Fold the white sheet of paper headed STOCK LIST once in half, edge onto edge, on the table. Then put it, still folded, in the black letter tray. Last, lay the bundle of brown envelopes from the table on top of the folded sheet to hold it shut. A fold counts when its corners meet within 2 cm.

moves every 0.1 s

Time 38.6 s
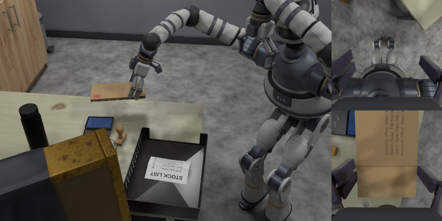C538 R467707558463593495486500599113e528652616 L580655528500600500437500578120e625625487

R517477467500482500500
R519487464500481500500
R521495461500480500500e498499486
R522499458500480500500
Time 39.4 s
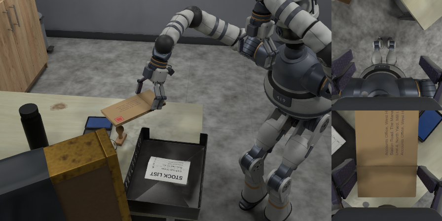C538 R485701527471593477437499578113e528648602 L580655528500600500437500578120e625625487

R524501456499480500500e498505474
R524501456499480500500
R523501457499480500500
R523501457499481500500
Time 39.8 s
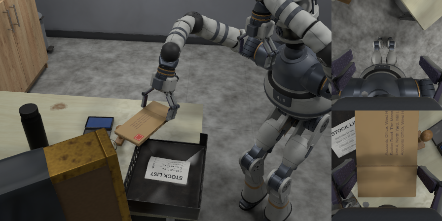C538 R495702509479593470418500557113e529650590 L580655528500600500437500578120e625625487

R523502457499481500500
R522504459499481501500
R520511463499481501500
R518520468499482500500e501519476
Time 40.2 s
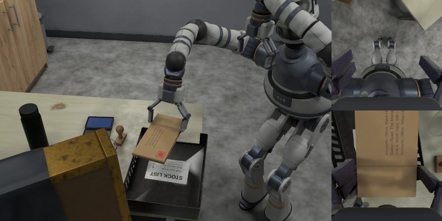C538 R504704493488593465405500532113e531653577 L580655528500600500437500578120e625625487

R512535478499486500500
R506546488499490500500
R502547495499494500500
R500539499
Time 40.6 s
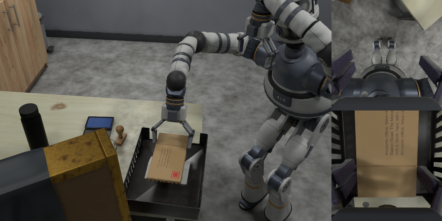C538 R508720486494593463401500516113e530662572 L580655528500600500437500578120e625625487

R499530501
R499522502
R499516501
R499513501e498508502
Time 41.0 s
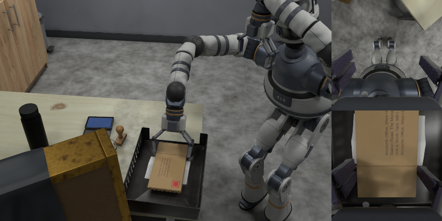C538 R508730486494593463401500516113e529666571 L580655528500600500437500578120e625625487

R500508501e498506501
Re499502502
R500500500
hold
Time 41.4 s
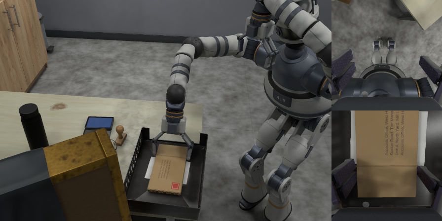C538 R507732486494593463401500516113e528668572 L580655528500600500437500578120e625625487

hold
R500500500500500500510
hold
hold
hold
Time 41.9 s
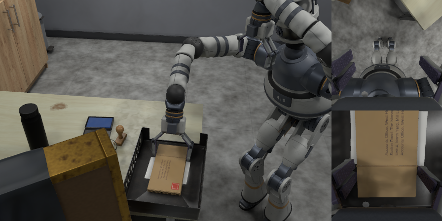C538 R507732486494593463401500516118e528668572 L580655528500600500437500578120e625625487

hold
hold
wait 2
R501493500
R501484501
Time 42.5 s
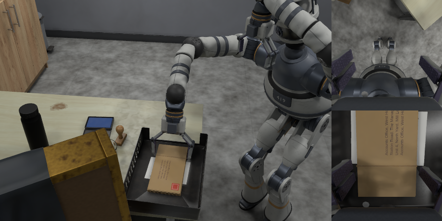C538 R507731486494593463401500516120e528667572 L580655528500600500437500578120e625625487

R502470502
R502459503
R506453508500500500500e502478511
R511453513e502476518
